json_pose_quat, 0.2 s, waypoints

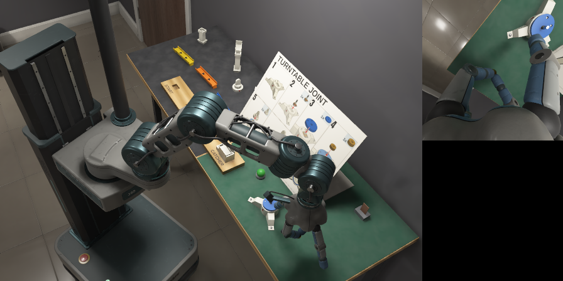R 660 167 919, 1 0 -100, 34 94 0, 0, tips 0 -9 155, 98 0 155, 0 9 155, -105 0 153. Base. Camera 853 -416 1959, -43 49 -76, 75 66 0
{"arm": {"position": [0.660, 0.167, 0.919], "rotation": [0.004, 0.170, 0.985, 0.000], "gripper": 0.000, "thumb": [0.000, -0.009, 0.155], "index": [0.098, 0.000, 0.155], "middle": [0.000, 0.009, 0.155], "ring": [-0.105, 0.000, 0.153]}, "base": [0.000, 0.000, 0.000]}

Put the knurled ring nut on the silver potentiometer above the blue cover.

{"arm": {"position": [0.573, 0.213, 0.918], "rotation": [-0.001, -0.054, 0.999, 0.000], "thumb": [0.000, -0.004, 0.153], "middle": [0.000, 0.001, 0.150]}}
